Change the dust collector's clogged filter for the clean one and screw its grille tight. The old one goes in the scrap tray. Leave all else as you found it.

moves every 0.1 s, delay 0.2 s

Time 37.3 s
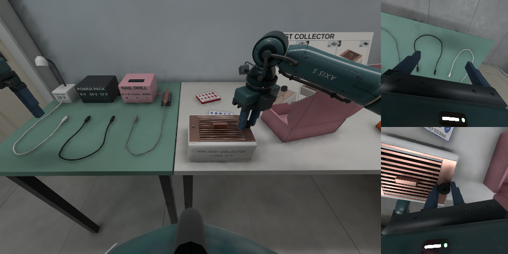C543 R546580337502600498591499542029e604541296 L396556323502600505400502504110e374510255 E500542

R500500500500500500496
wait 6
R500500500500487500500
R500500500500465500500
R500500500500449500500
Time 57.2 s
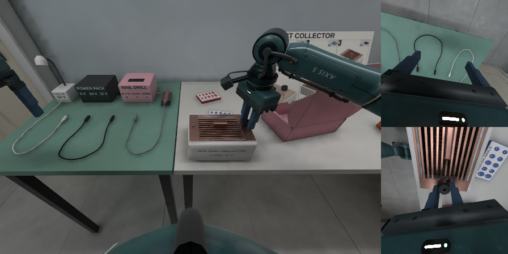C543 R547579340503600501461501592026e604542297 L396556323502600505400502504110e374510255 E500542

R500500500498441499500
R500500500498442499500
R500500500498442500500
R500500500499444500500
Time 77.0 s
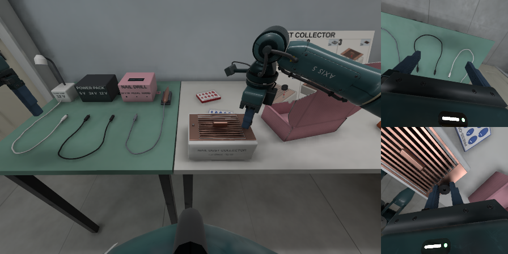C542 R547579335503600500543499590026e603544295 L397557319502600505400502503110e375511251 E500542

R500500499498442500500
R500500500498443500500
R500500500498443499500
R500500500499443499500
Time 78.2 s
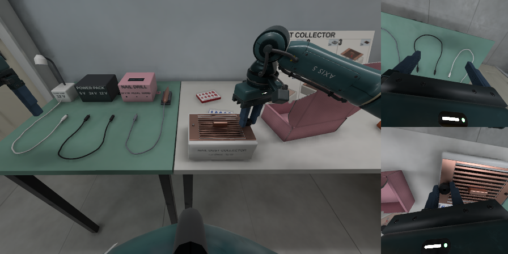C542 R544579338501600501409501460026e603544295 L397557319502600505400502503110e375511251 E500542

hold
R500499500
R500498500e501493500
hold
hold
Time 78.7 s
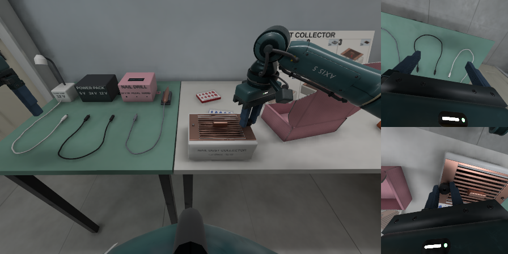C542 R544579338501600502410502457026e604544295 L397557319502600505400502503110e375511251 E500542

hold
hold
R500499500
Re501496499
hold
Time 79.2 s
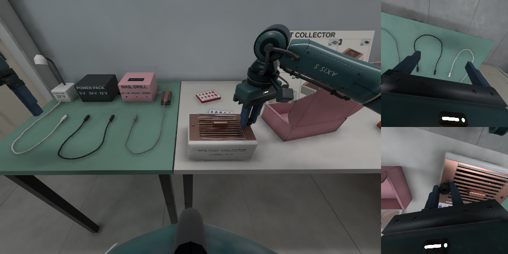C542 R544579338501600502410502457026e604543294 L397557319502600505400502503110e375511251 E500542

Re501494499 Le501499500
R500500500
hold
R500498500
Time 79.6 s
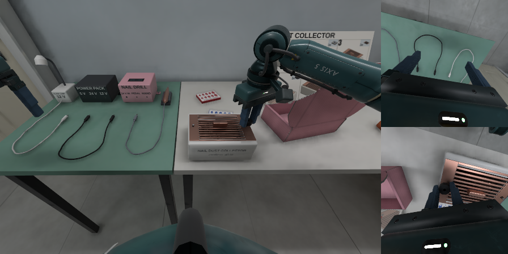C542 R544579338501600502410502457026e604541294 L397557319502600505400502503110e375511251 E500542

hold
hold
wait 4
R500499500500500500490
R500498500
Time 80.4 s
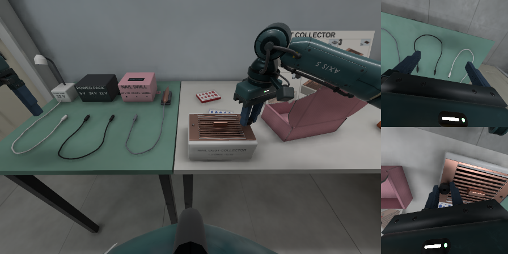C542 R544578338501600502410502457026e604540294 L397557319502600505400502503110e375511251 E500542

R500497500
R500496500
R499494500e499490500
R499492500e499488500
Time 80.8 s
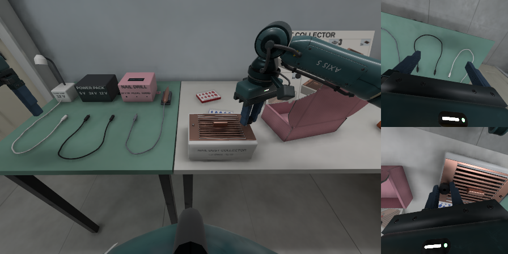C542 R544577338501600502410502457026e604540294 L397557319502600505400502503110e375511251 E500542

R500491500e500489499
R502491498e501489498
R506495492500505500500
R510500485500510500500
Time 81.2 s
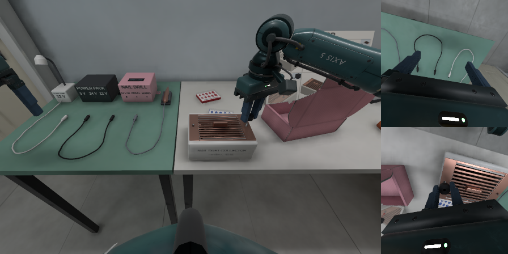C542 R544574338501600502410502457026e604536294 L397557319502600505400502503110e375511251 E500542

R513502482500513501500
R513503482500514501500
R513502482499513500500
R513503482499513500500
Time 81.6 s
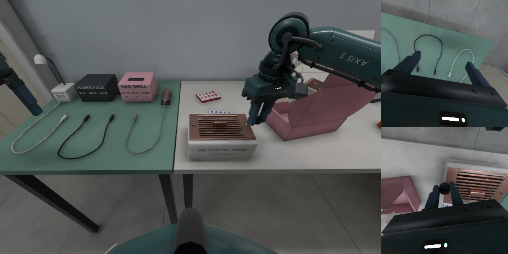C542 R548573332501600502405501470026e609535290 L397557319502600505400502503110e375511251 E500542

R515508484500512500500
R517514486500512500500
R518518488500512500500
R517518489500511500500
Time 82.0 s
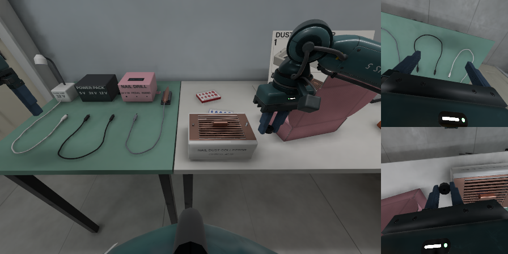C542 R555576325501600502401501488026e616536284 L397557319502600505400502503110e375511251 E500542

R512519492500507500500
R506520496
R503520499
R502519499
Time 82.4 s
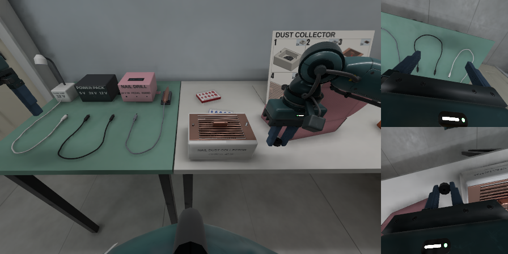C542 R561584321501600502400501502026e621540277 L397557319502600505400502503110e375511251 E500542

R502519498
R502518498
R501511499
hold
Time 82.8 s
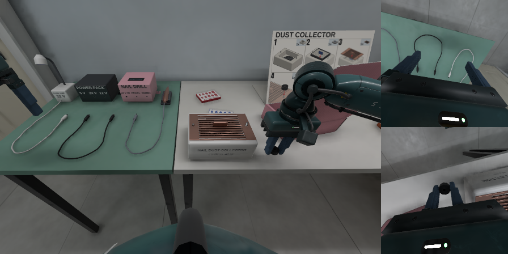C542 R562592320501600502400501502026e623543275 L397557319502600505400502503110e375511251 E500542

R500500501
hold
R500500500
R500501499
R500502500
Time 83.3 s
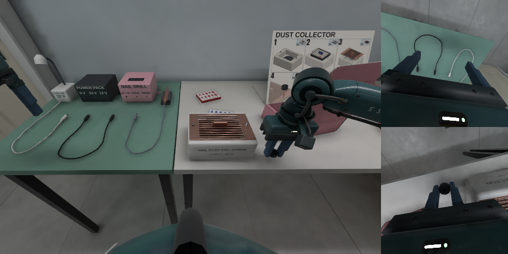C542 R562594321501600502400501502026e623544275 L397557319502600505400502503110e375511251 E500542

R500503500
R500503500
R500503499
R501503499
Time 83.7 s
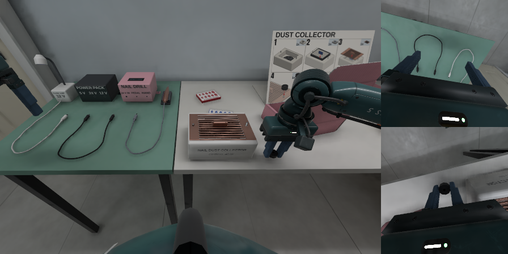C542 R562595320501600502400501502026e623544274 L397557319502600505400502503110e375511251 E500542

R500502500
R500502500
R500502500
R501503500
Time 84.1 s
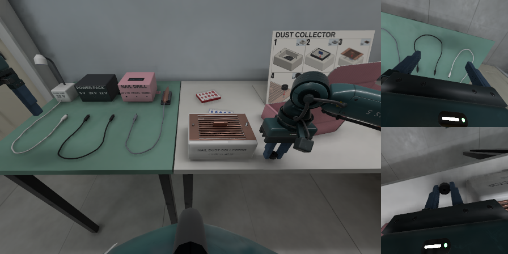C542 R562596320501600502400501502026e623545274 L397557319502600505400502503110e375511251 E500542

hold
R500502500
R500502500
R500503500
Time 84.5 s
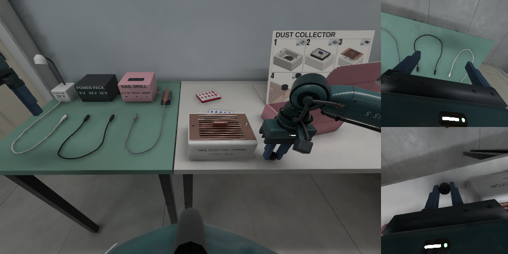C542 R562597320501600502400501502026e623545274 L397557319502600505400502503110e375511251 E500542

R500502500
R500502500
R500502500
R500503499
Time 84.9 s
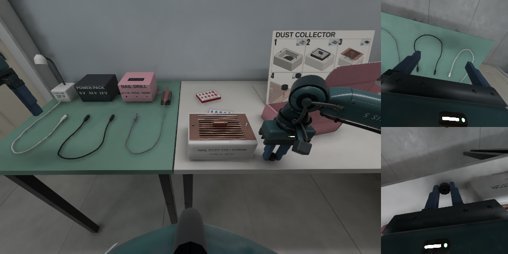C542 R562598320501600502400501502026e623546274 L397557319502600505400502503110e375511251 E500542

R500503499
R500502500
R500502500
R500502500
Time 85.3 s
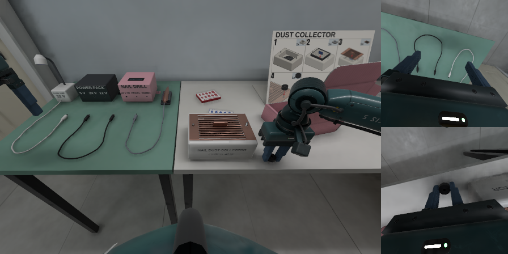C542 R562599320501600502400501502026e623546274 L397557319502600505400502503110e375511251 E500542

R500502500
R500502500
R500503500
R500500500
hold
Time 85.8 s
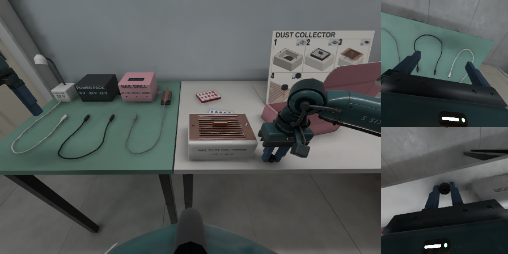C542 R562600320501600502400501502026e623546274 L397557319502600505400502503110e375511251 E500542

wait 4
R500500500500500500515
R500500500500500500514
hold
hold
R500499500
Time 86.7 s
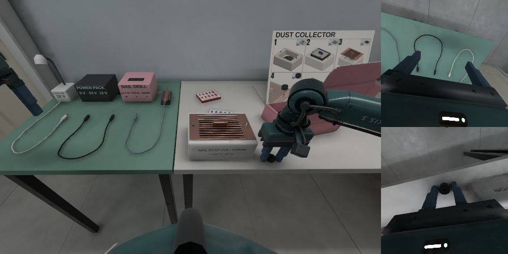C542 R562600320501600502400501502039e623546274 L397557319502600505400502503110e375511251 E500542

R500494500
R500489500
R500487500
R500485500500500500496
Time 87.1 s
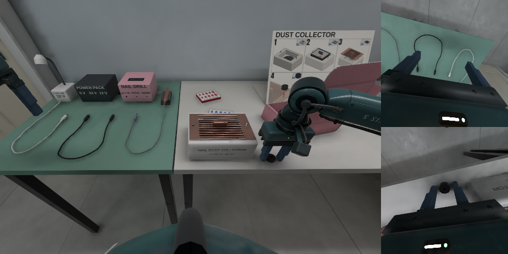C542 R562598320501600502400501502040e623546274 L397557319502600505400502503110e375511251 E500542

R499479499500502500500
R498473498500505500500
R499469497500506500500
R500468497499506500500
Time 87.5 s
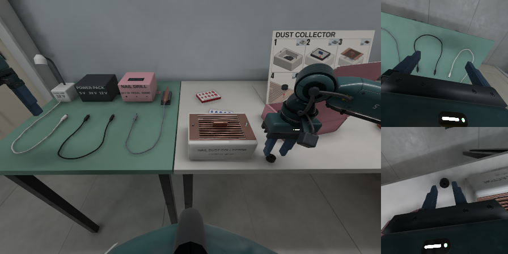C542 R562590320501600502400501504036e623544274 L397557319502600505400502503110e375511251 E500542

R500467498499506500500
R500467499500506500500
R500467499500506500500
R500470498500505500500
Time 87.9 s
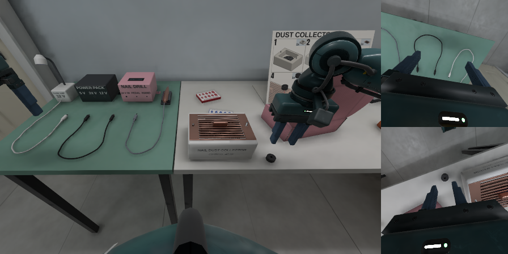C542 R562577319501600501401501513036e622539275 L397557319502600505400502503110e375511251 E500542

R499482499500503500500
R500494499
R500500500
hold
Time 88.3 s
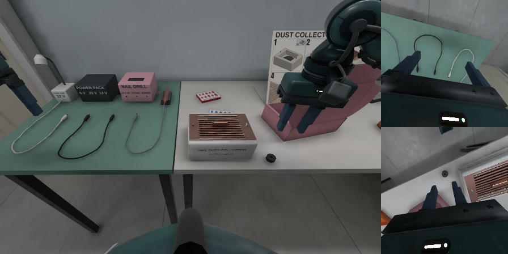C542 R562566318501600501402501519036e621535276 L397557319502600505400502503110e375511251 E500542

hold
L499500500
L498500499501499499500
L495499499502497499500
L492499498503495498500
L490499498503494497500
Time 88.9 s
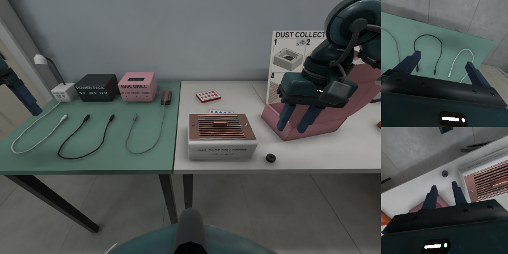C542 R562567318501600501402501519036e621535276 L396557319503600506400503503110e375511251 E500542

L488500497504493496500e494509488
Re500496499 L487501497505492496500e493511486
L487502497506491495500e492515485
L487503497506490494500e491520485
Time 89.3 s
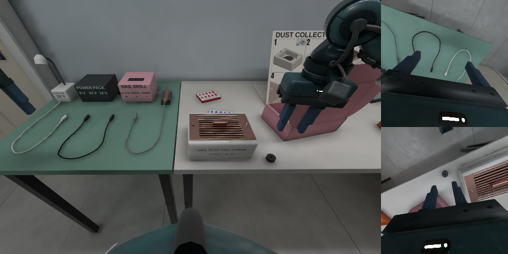C542 R562567318501600501402501519036e621535276 L392556318506599511400507494110e373515247 E500542

L488504498506489492500e491525485
L489506500506489491500e492528488
L492509502507490490500e493530490
L497510505507490489500e494535492
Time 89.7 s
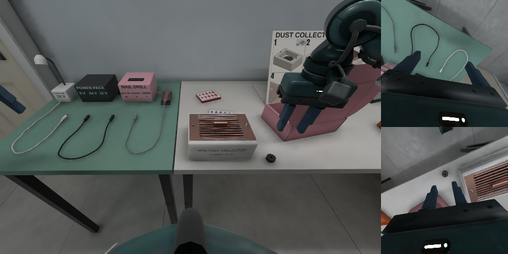C542 R562567318501600501402501519036e621534276 L387558317513597521403517481110e369523240 E500542

L502511508507491488500e495537496
L507512512506492487500e498538501
L515512518507494486500e500538508
L524513522506497484500e503540513
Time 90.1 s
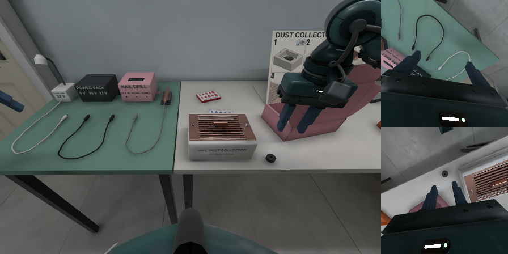C542 R562567318501600501402501519036e621534276 L386561320525591533411535470110e366538237 E500542

L535511526506500482500e507541523
L545508530505503482500e511539529
L555504532505506482500e514533534
L563497532505508483500e517528538
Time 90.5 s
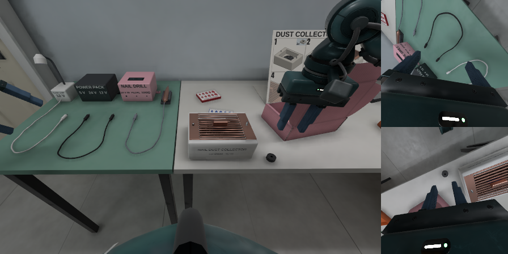C542 R562566318501600501402501519036e621534276 L395565328543580543424557470110e368554243 E500542

L571491531505511485500e521523543
L578489528505515489500e525515549
L583491522506521493500e529508551
L587495515508528499500e534502553
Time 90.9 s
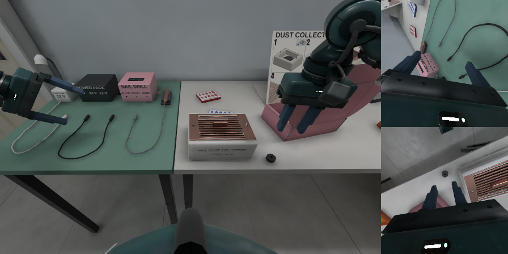C542 R562567318501600501402501519036e621534276 L420565341566564541437576482110e375567259 E500542

L590498507511533504500e539495554
L589499500513535507500e543487552
L585499493514536510500e545480547
L578498488515535512500e545473542
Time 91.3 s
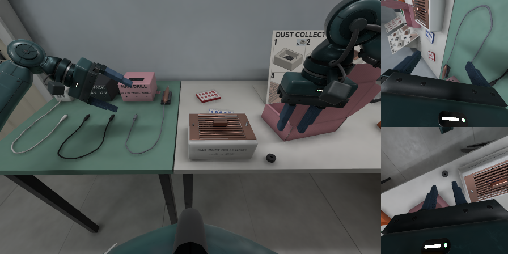C542 R562566318501600501402501519036e621534276 L454563347579558518439578515110e390567282 E500542

L572498484515534513500e545468536
L563498483515532514500e546465530
L554499482515530515500e547463525
L545500482515528516500e543462518
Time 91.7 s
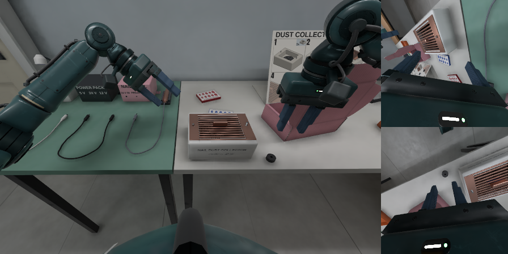C542 R562567318501600501402501519036e621534276 L486563342571570492447560560110e409557300 E500542

Re500500500 L536501484514525516500e541463512
L530501487513523516500e539464507
L523501489512520516500e535468503
L518501491511518515500e532470500
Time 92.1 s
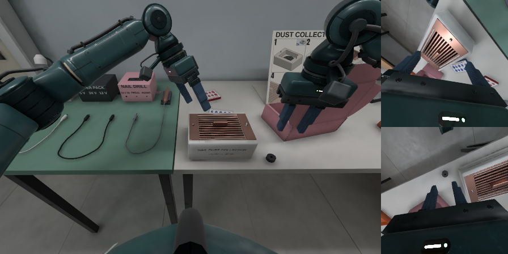C542 R562566318501600501402501519036e621534276 L505563336547587484468534589110e428541308 E500542

L513500494510516514500e529474498
L509500496509513513500e524477496
L507499498507510511500e522482496
L505499499506508509500e518485496
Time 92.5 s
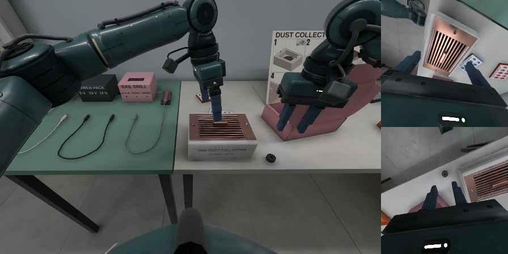C542 R562567318501600501402501519036e621534276 L512563333522597489489513598110e442528309 E500542

L503499499504506507500e512489496
L501499499503504505500
L501499500
L501500500501501500500
